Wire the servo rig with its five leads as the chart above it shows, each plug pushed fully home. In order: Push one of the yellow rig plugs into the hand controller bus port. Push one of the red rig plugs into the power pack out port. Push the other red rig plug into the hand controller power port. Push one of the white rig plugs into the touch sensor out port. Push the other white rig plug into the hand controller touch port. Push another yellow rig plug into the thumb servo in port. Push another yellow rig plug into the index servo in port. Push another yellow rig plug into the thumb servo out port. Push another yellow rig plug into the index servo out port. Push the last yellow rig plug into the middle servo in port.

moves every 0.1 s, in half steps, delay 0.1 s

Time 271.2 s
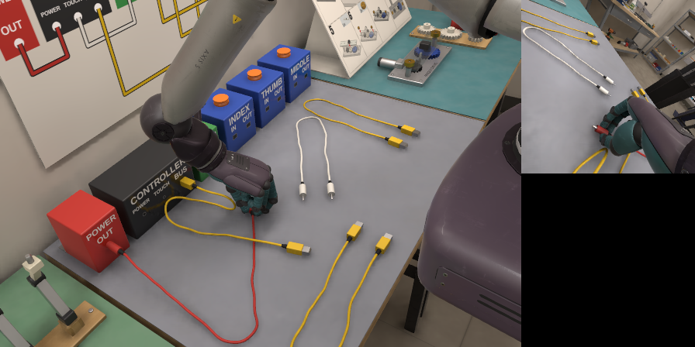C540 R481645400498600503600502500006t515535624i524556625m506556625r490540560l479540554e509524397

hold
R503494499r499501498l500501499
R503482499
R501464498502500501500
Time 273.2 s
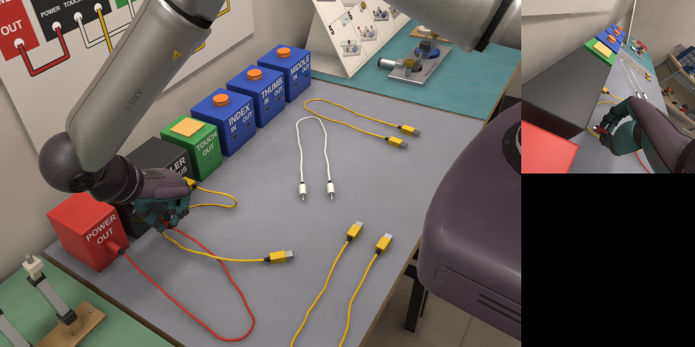C540 R445637385497600500563502578007t515535624i524556626m506556625r490543556l478542551e494524376

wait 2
R502498501
R499498502499502502500
R495496504499504502500
R492496507499506502500
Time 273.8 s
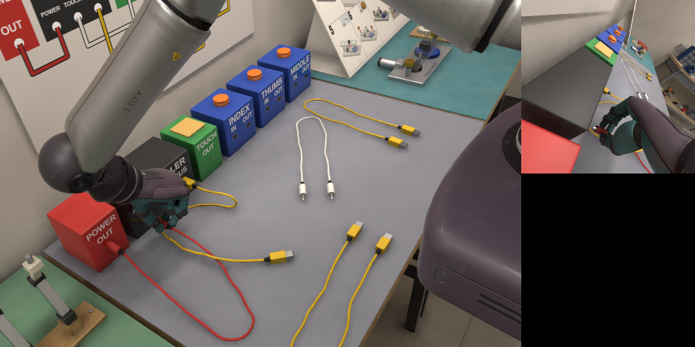C540 R445637386497600500563502577007t515535624i524556626m506556625r490543556l478542551e494524376

R491496509499508502500
R489498508
R491498509500506500500
R489498508
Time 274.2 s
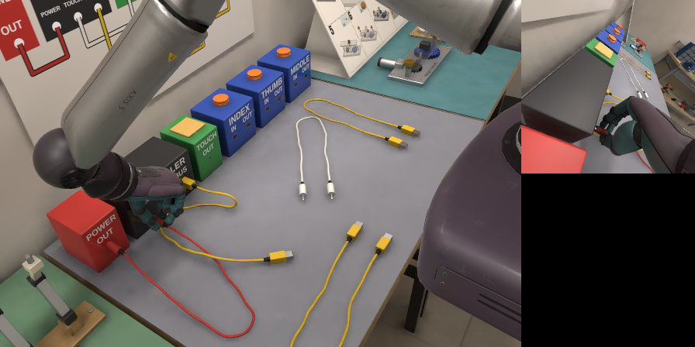C540 R443637387496600500566503575007t515535624i524556626m506556625r490543556l478542551e493526376

R489498508
R488498509
R489498508t503512496
R489498508
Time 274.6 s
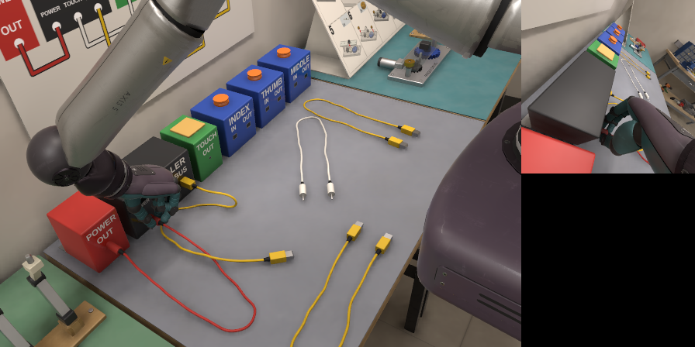C540 R441637388497600500567502574006t515535624i524556626m506556625r490543556l478542551e493527376

R490498506
R487498507t503512496i498492497m500494497
R485496506t504514496
R483496506501500503500t504515495i498491496m499493497
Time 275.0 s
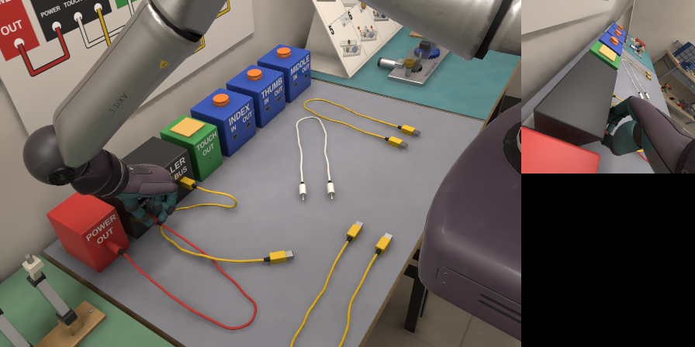C540 R440637389497600500567502574006t514536624i524557626m506556625r490543556l478542551e492529376

R483496506
R482496508i498490496
R479496509t505514495
R479496509t503514495i498491497
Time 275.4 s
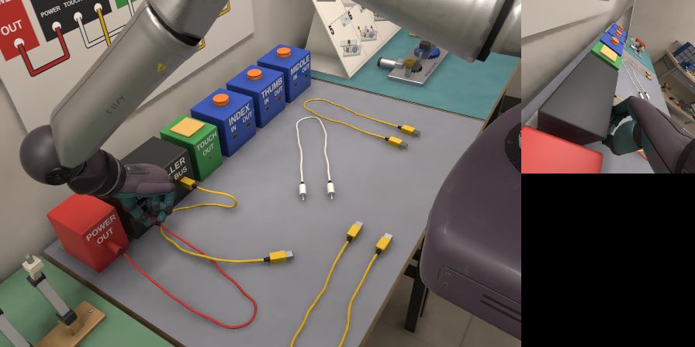C540 R439637389497600500567502574005t514537624i524557626m505557625r490543556l478542551e492530375

R479498509
R485502503t502503499i499494498m501495498l500499501
R484502505t502499501i499497499m501497499r500499502l501499502
R481502505
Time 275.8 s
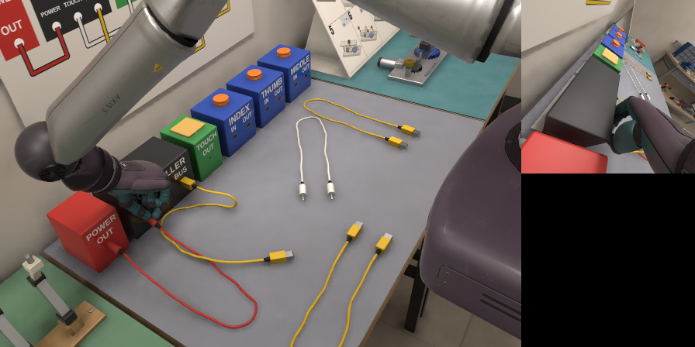C540 R437636390497600500567502574000t513543622i523556625m506556625r490543556l478542552e491531375

R481502505r500499503l501499503
R500500500500500500500
R500502500
hold
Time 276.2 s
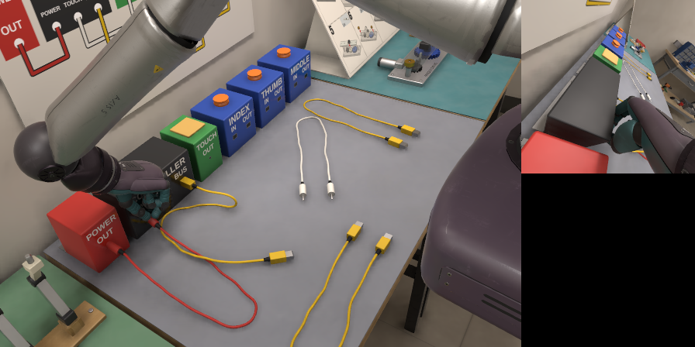C540 R437636390496600501568502574000t512543622i523556625m506557626r490542559l479541554e491531375

Rr500499501
R498502499497498501500
hold
hold
R498504499499498502500
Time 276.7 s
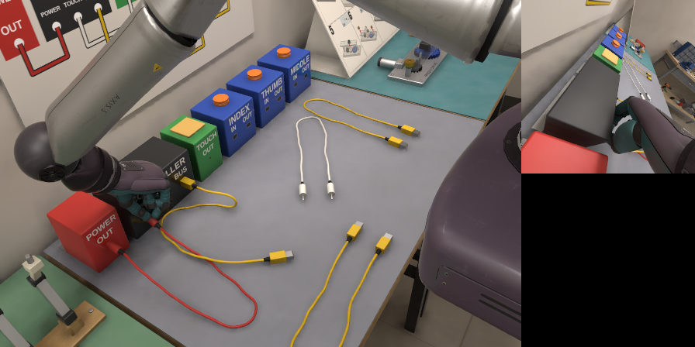C540 R437636390496600501567502574000t513542622i523556625m507557626r490541560l479541555e491530375

R501504498
R504504497
hold
R505504496
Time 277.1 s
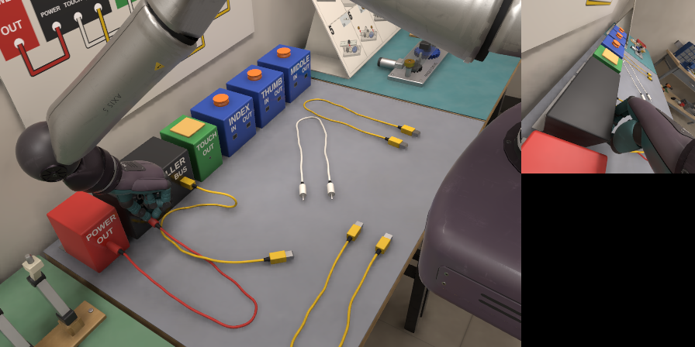C540 R437636390496600501567502574000t513542622i523556625m507556625r490541560l479541555e492530376

hold
R504504497
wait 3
R502506497498500499500
R500508496
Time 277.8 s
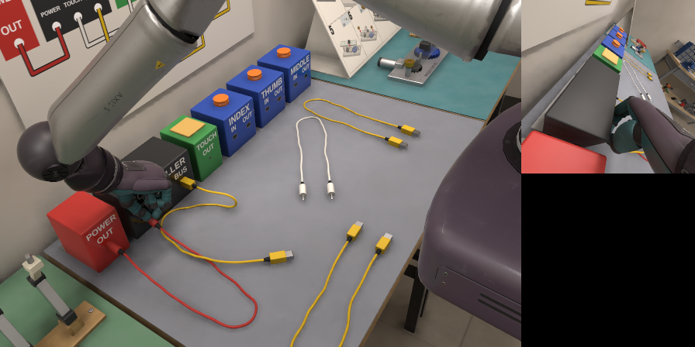C540 R437636390496600501567502574000t513542623i523556625m506556625r490541560l479541555e492529376

R497508496
R495508497498500499500
R492508498
R491508500
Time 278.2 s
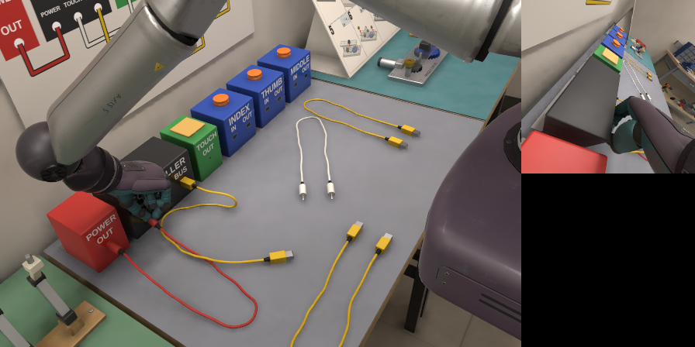C540 R437636390497600500567502574000t513542622i523556625m506556625r490541560l479541555e492530375

R488508500
R486508501
R483508502
R482508504
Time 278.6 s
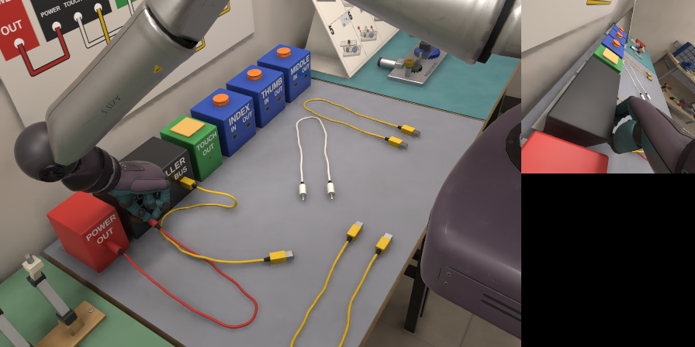C540 R437636390497600500567502574000t512543622i523556625m506557626r490541560l479541555e491531375

R480508503
R479508504
R482508504
R499502502500500500500
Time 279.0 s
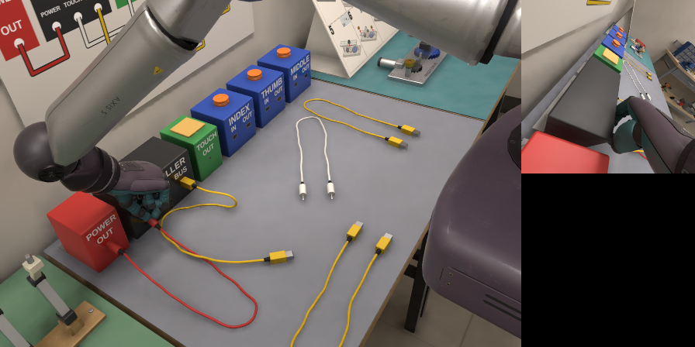C540 R437636390496600501568502574000t511543622i522557625m506557626r490541560l479541555e491532375

hold
hold
hold
hold
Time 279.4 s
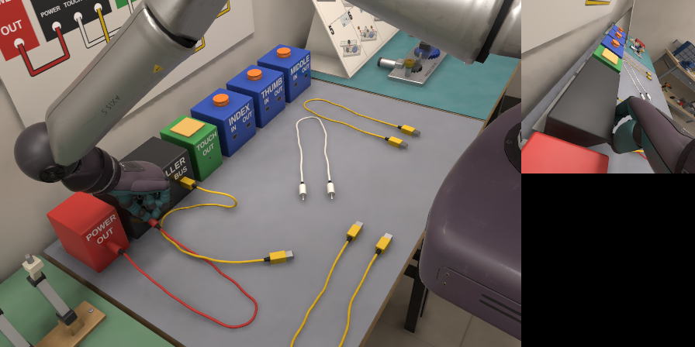C540 R437636390496600501568502573000t512542622i523556625m507557626r490541560l479541555e491531375

hold
R498502499
R502502497
R507502492
R514502487
R518504480498496499500
R521506475498492499500
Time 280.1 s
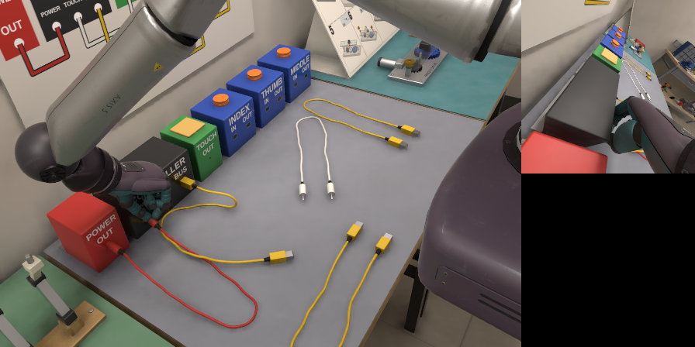C540 R438636390496600501568502574000t514542623i523556625m506556625r490541560l479541555e492529376

R515510465498482499500
R507512458498472499500
R498516451497464501500
R496516450498460499500t500502499i500497499m500499499
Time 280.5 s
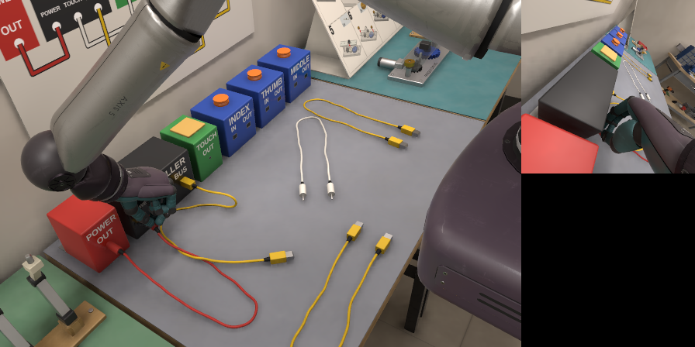C540 R439638385497600500560502580000t515542623i523554625m506553624r490541560l479541555e492528374

R496514454498462499500t500496502i501501501m500501501r500500503l500499503
R498510467500472500500t500500502i501498501m500497501r500499506l500498505
Ri500497500m500497501
R501502494t500502500i500499500m500499500
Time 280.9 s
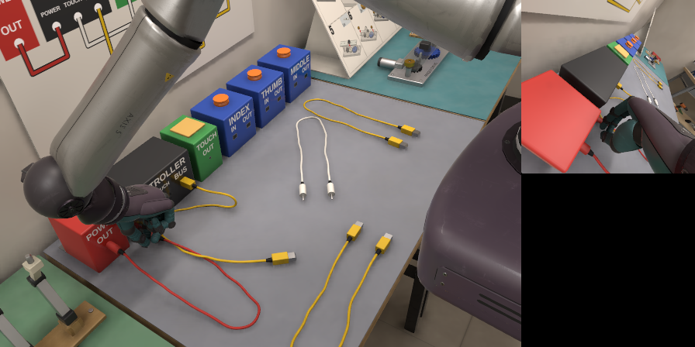C540 R438640378498600499545502589000t515540625i524553626m506552625r490540565l478539559e491527371

Rt501509497i499496499m500497498r500500499l500501499
Rt501514495i498493498m499494497r500500497l501500497
Rt501514494r500500498l501500498
Rt501504498i499500499m500501499l501500500
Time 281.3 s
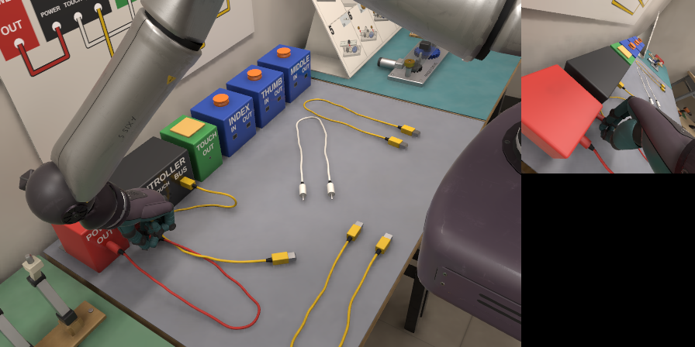C540 R438640378497600499543502590000t515543624i523551626m506550625r490540564l479539557e491527371

Rt500491500i501510500m501511500r500500502l500500502
Rt500484501i501511500m501514501
Rt500484501i500513500m500513501
Ri500508500l500500501
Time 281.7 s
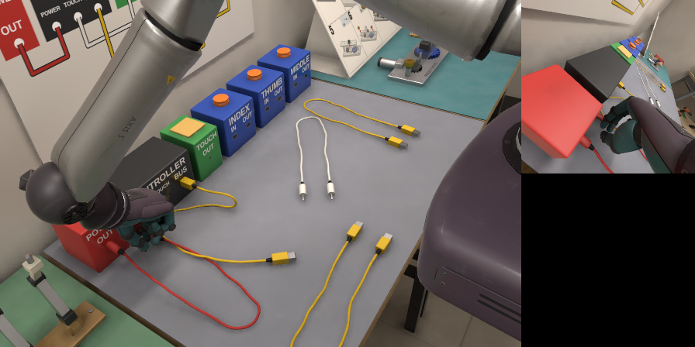C540 R438640378497600499543502590014t515533624i524560625m507562625r490540566l479539559e491527371

hold
Rt500499500
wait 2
R504496509500502500500
R506496517500506500500
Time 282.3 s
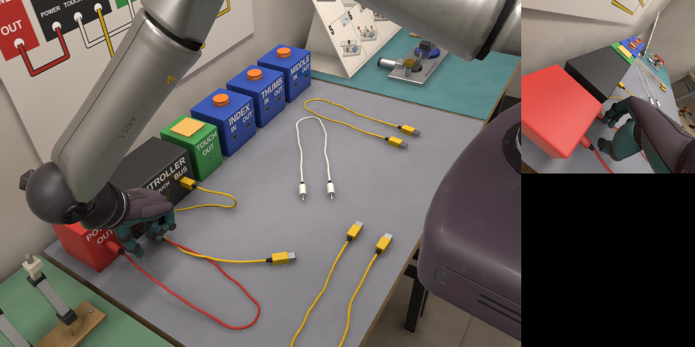C540 R438640378497600499543502590025t515527624i524567625m506567625r490540566l479539560e491527371

R506494531500510500500
R506496538499512502500
R507500541499514502500
R507506536501512503500
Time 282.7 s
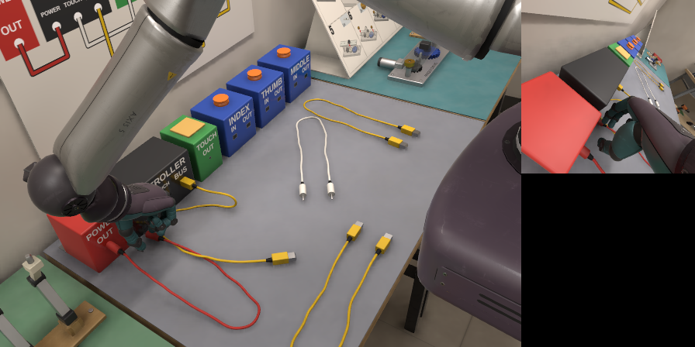C540 R439640382497600499548502588025t515527624i524567625m506567625r490540566l479539560e492527374

R507514524502508501500
R504522514
R503522506
R503516504
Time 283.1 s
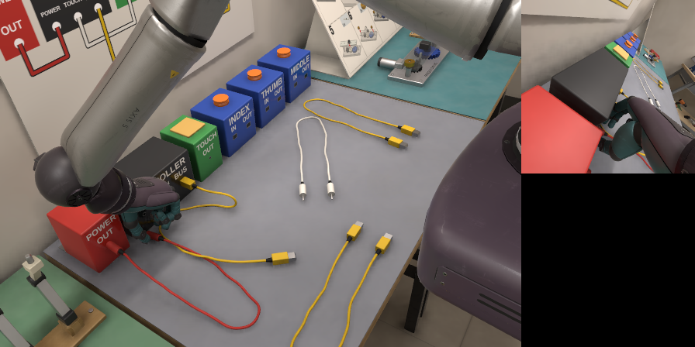C540 R439642386497600500551502586025t515527624i524567625m506567625r490540566l479539560e491530375

R502510501
hold
hold
hold
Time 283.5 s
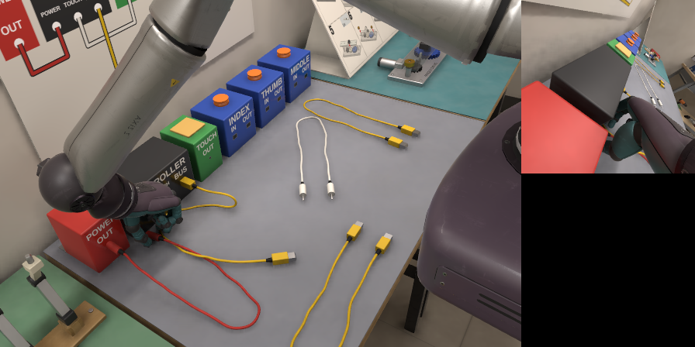C540 R439644386497600500551502586025t515527624i524567625m506567625r490540566l479539560e491531375

hold
Rt500505500i500495500m500495500
hold
Rt500505500i500495500m500495500
Rt500504500i500495500m500495500
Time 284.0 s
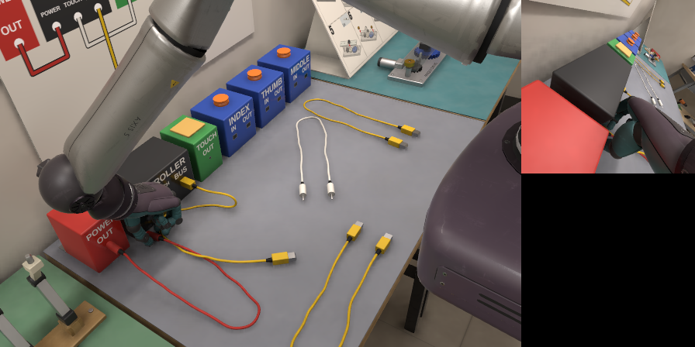C540 R439644386497600500551502586016t515531624i524562625m506562625r490540566l479539560e491531375

Rt500504500i500495500m500495500
Rt500504500i500495500m500495500
Rt500504500i500495500m500495500
Rt499500500m500500499
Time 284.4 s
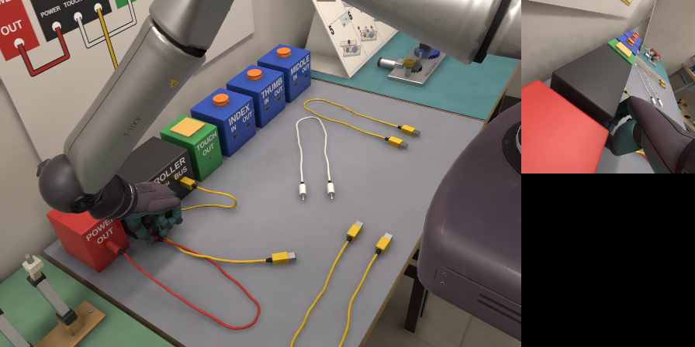C540 R439644386497600500551502586007t515535625i524556626m506557626r490540566l479539560e491531375

Rt500505499i499498499m500499499
Rt501509497i499498498m500498498r500501498l500501498
Rm500497499r500500497l501500497
Ri499496499m500496499r500500497l501500497
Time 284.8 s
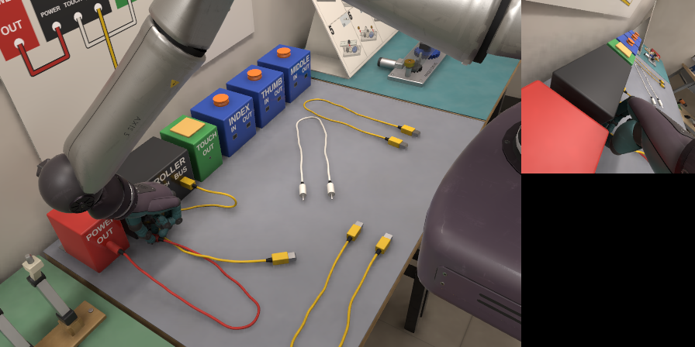C540 R439644386497600500551502586005t515537624i524556625m506557625r490540564l479539558e491531375

Rr500500497l501500498
Rm500495498r500500497l500500498
Rr500500497l500500498
hold
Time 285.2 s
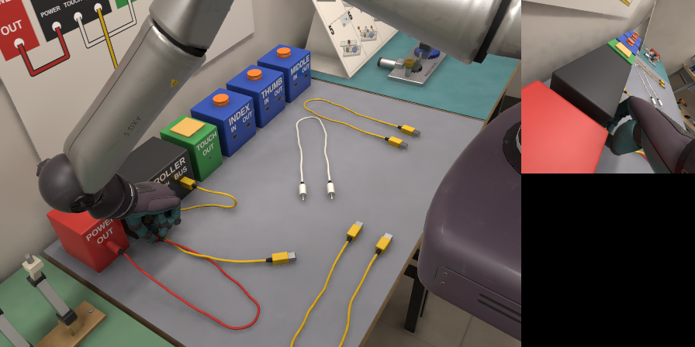C540 R439644386497600500551502586004t515537624i524555625m507556625r490540560l479539555e491531375

Rr500501498l500501498
R503498499
R503498495
R504496489500494500500r499501499l500501499
R505496478500484500500
R505496471498472499500
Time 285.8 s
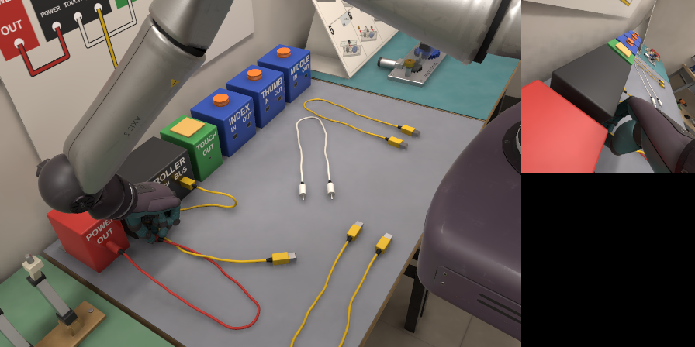C540 R439644385497600500550502586003t515537624i523555625m507556625r490541558l478541553e491530374

R507498463498464499500
R507498463500460500500
R506500460499458502500
R506502464499464502500
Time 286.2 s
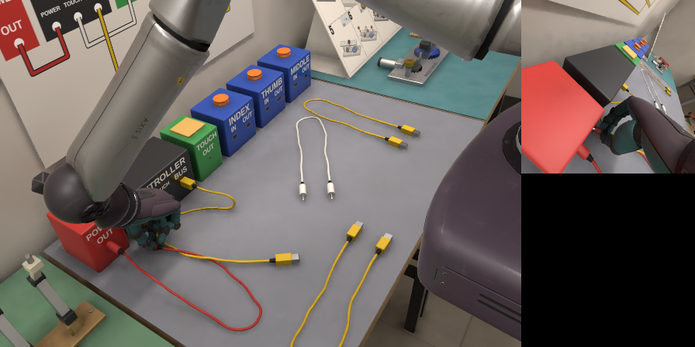C540 R440643380497600499534502594000t516539623i523553625m507555625r490542558l478541552e491526373

R506504473499472502500t500503499m499496498r500501500
R505504482
hold
R503504495498496499500r500500501l500500501
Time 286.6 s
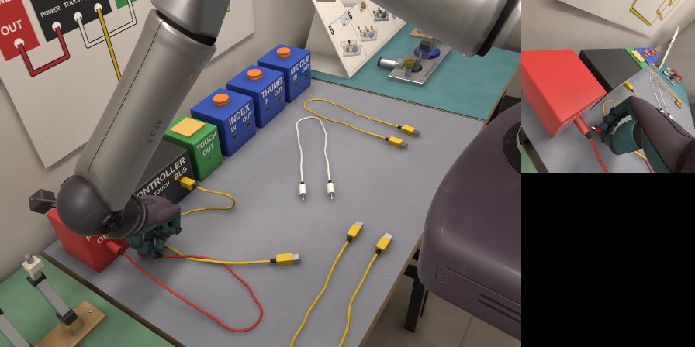C540 R440643376496600499520502598000t516539623i523553625m506555624r490542558l478541552e491524372

hold
hold
hold
hold
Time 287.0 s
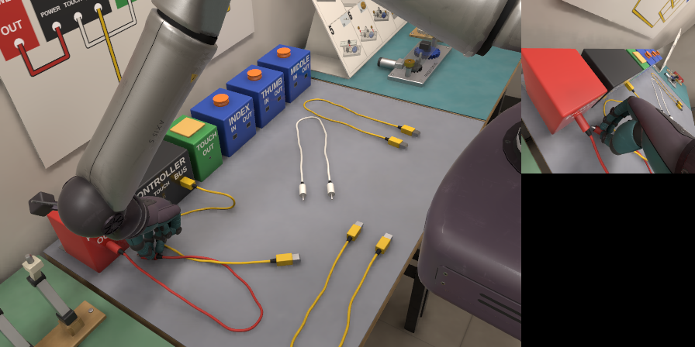C540 R440644376497600498519502598000t516539623i523553625m506555624r490542559l478541553e492524372

R503498499500500500500
hold
hold
hold
Rt499502500i500499500
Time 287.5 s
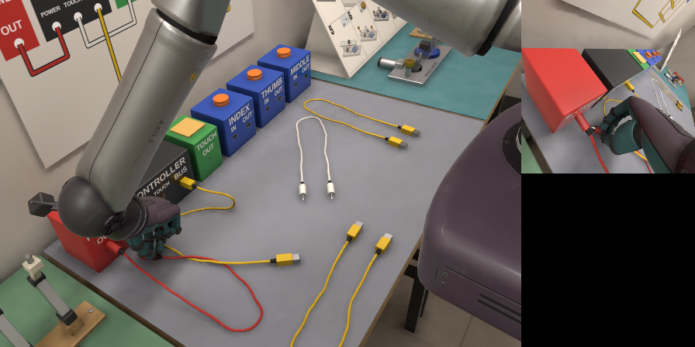C540 R440643376497600498518502598000t516539623i523553625m506555624r490542559l478541553e492524372

Rt500504499i500498499m500498499
hold
hold
hold
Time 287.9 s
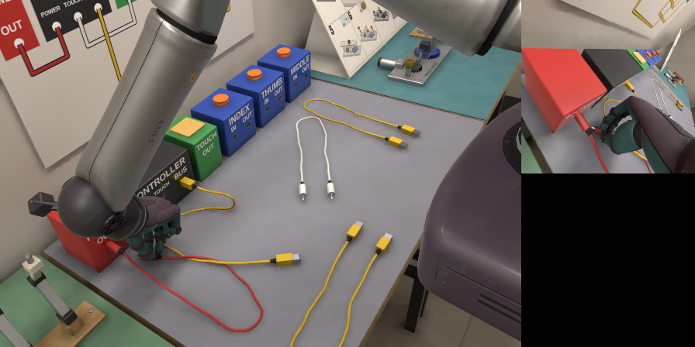C540 R440643376497600498518502598000t515540623i523552624m506555624r490542559l478541553e492524372

Rt500502499i500501500m500499500r500499501l501499501
R503502499t500496501i500506501m500504501r500498503l500500502
Rt500490501i500511501m500509501r500498504l501499505
R503502499t499488502i500511501m500510501r500498504
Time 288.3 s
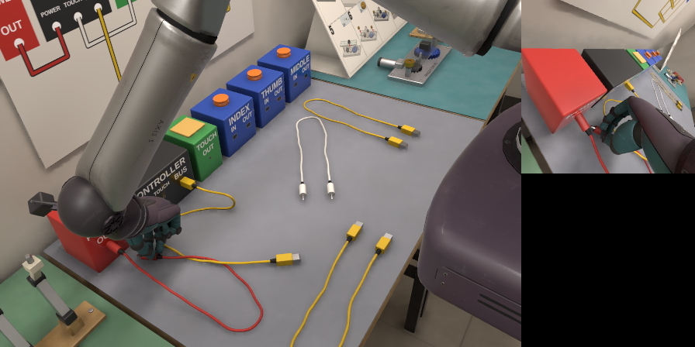C540 R440643376497600498519502598003t516538623i523556625m506557625r490540561l478541555e492524372

Rt499490501m500507500r500499503l500500502
Rt500496500r500500502l500500501
hold
Rr500501501
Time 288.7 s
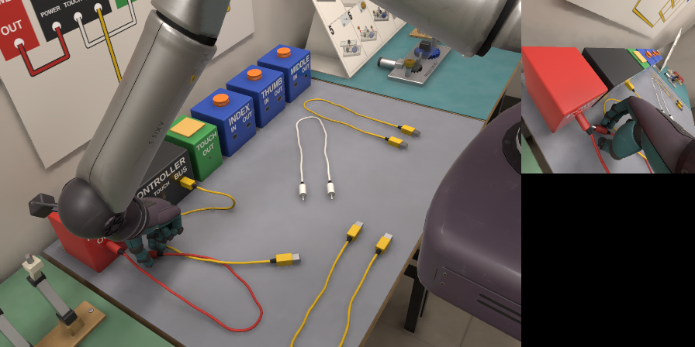C540 R440644375497600498519502598023t515528624i523565626m506566625r490539565l478540558e491524372

Rr500501501l500499501
hold
hold
R503496499
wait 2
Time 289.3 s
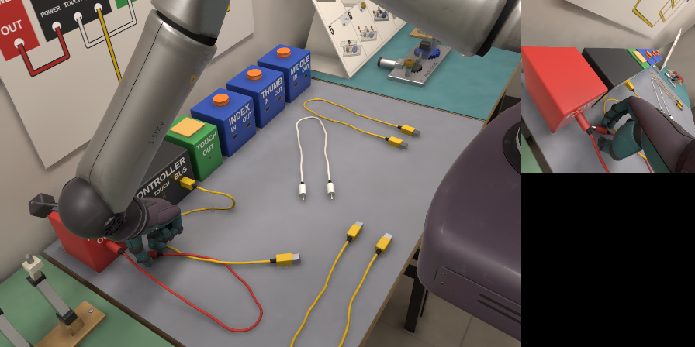C540 R440644375497600498519502598023t515528624i523565626m506566625r490540566l478539560e492524372

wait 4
R503500502500494500500t500503500i500498500m500499500
R503502504500488500500t500507499i500496499m500497499r500500498l501501498
R504504505500484500500t500502500i500498500m500499500r500500501l501500500
R504506505500484500500t500499500i500501500m500499500r500500501
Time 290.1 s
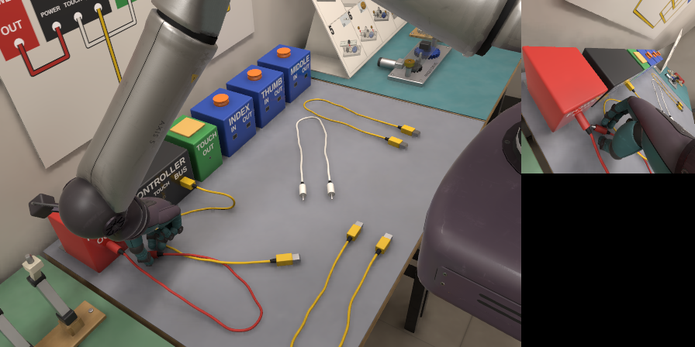C540 R440644376497600498515502599016t515532624i523562625m506564625r490540565l479539558e492523372

R505506503500488500500
R503506502
R502504501
hold
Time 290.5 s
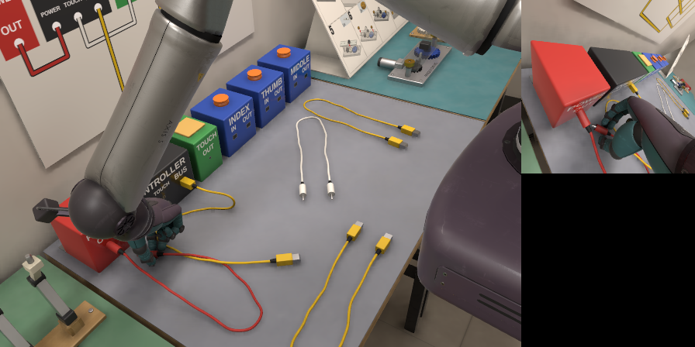C540 R441645376497600498509502600019t515530624i523564625m506564625r490540566l479539559e492524372

hold
Rt500504500i500495500m500496500
hold
R500500500i500495500m500496500
Rt500503500i500495500m500496500
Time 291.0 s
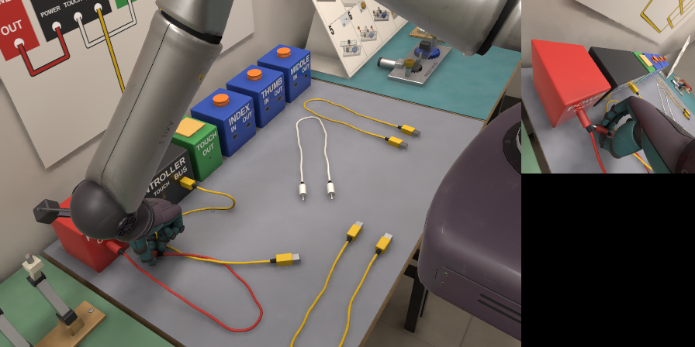C540 R440645376497600498509502600012t515533624i523560625m506560625r490540566l479539559e492524372

Rt500503500i500495500m500496500
Rt500499500i501500500m500496500
Rt500501500i500498499m500499500
Rt501508498i499496499m500498499r500500499l500500499
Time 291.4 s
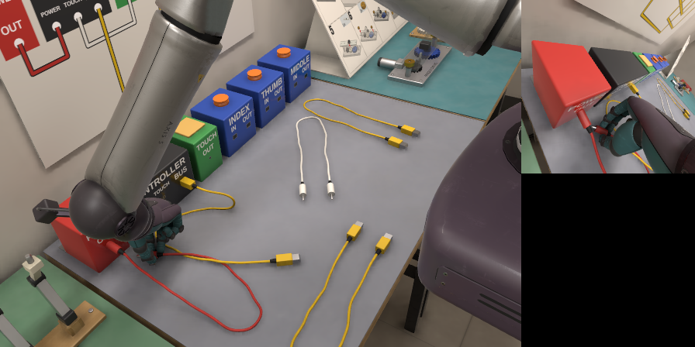C540 R440645376497600498509502600010t515532625i524557626m506556625r490540566l479539559e492524372

Rt501514496i499493498m500497498r500500497l500500498
Rt502517494i498492497m500494497l501500497
Rr500500497
Ri498491497m499493497r500500497l501500497
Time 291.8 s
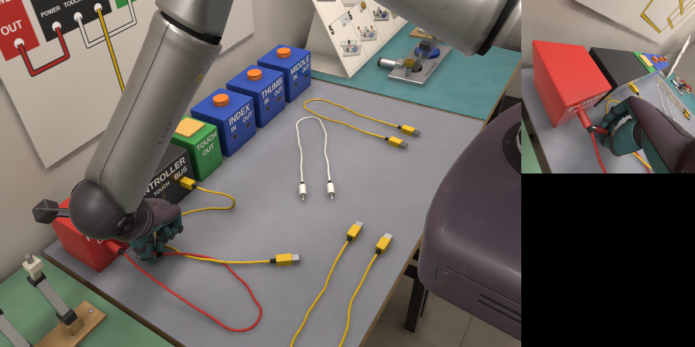C540 R440645376497600498509502600006t515535624i524557626m507557625r490540563l479539557e492524372

Rt502515495r500500497
Rr500500497l500500498
Rr500500497l500500498
hold
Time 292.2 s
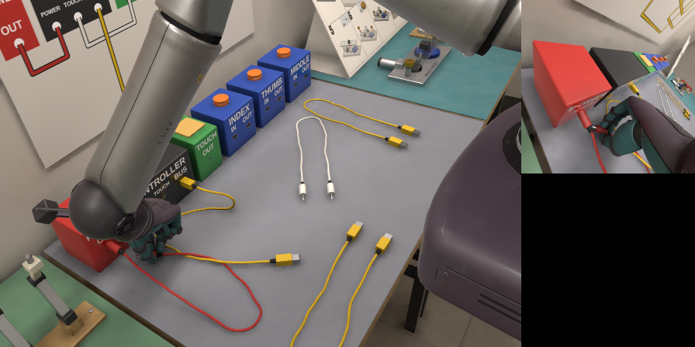C540 R440645376497600498509502600006t515535624i524557626m506556625r490540560l479539554e492524372

Rr500501498l500501498
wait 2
R503494499r499501499l500501499
R504482500
R504464500501502503500
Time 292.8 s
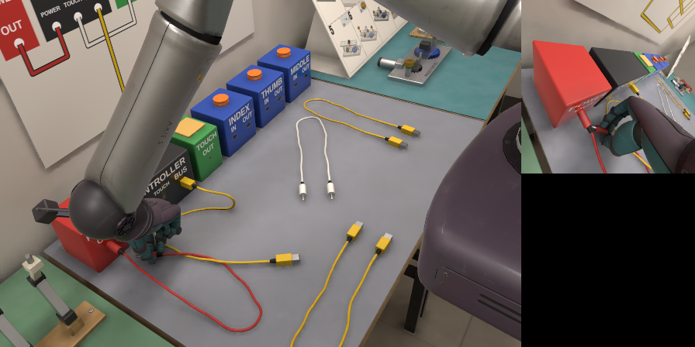C540 R440645376497600498509502600006t515535624i524557626m506556625r490541557l479541551e492523372

R509446500502504505500r500502499l500501499
R521432500503514511500
R534428501505528516500
R545436505504546518500
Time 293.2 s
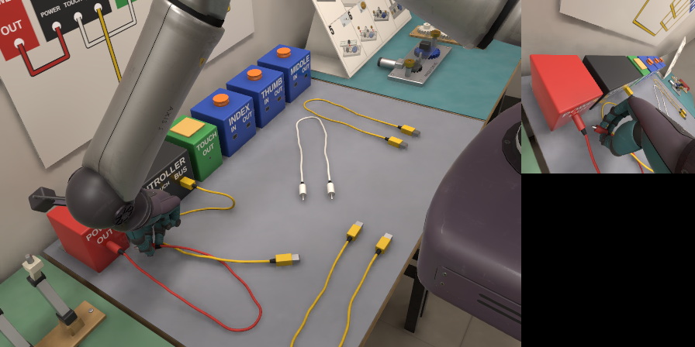C540 R441637376494600499513502599006t515535624i524557626m506556625r490543556l478542551e495516372

R550452514502562517500
R537478528498572508500
R522502539494574499500
R503524543490564490500
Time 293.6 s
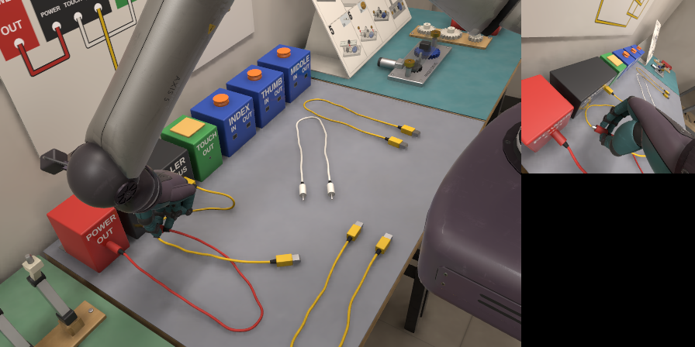C540 R447630379486599503542503591006t515535624i524557626m506556625r490543556l478542550e497513374

R492534539490548485500
R489534528493530487500
R490528517
R495518509
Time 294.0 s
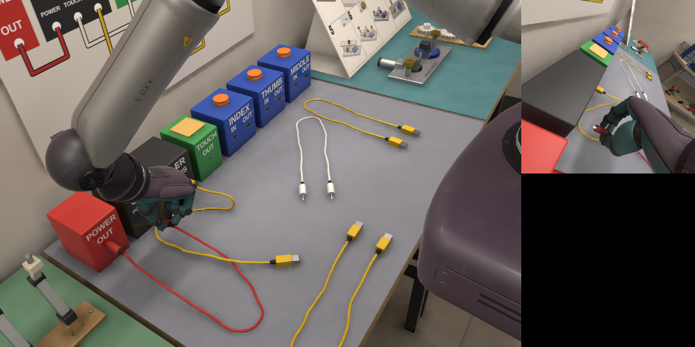C540 R446635384494600501564503577006t515535624i524557626m506556625r490543556l478542550e495522377

hold
hold
hold
hold
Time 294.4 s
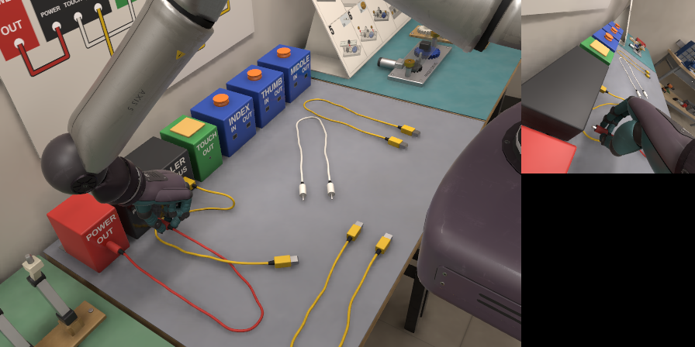C540 R446637385495600501565503576006t515535624i524557626m506556625r490543556l478542550e494524377

R499498502
R498498503
R495498504
R493498505
R492498507498502499500
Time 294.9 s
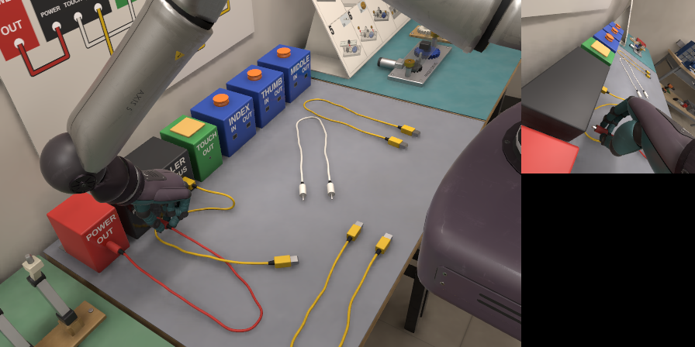C540 R445637386495600501565503576006t515535624i524557626m506556625r490543556l478542550e494524377

R489498508
R491496509
R491496509
R491496509
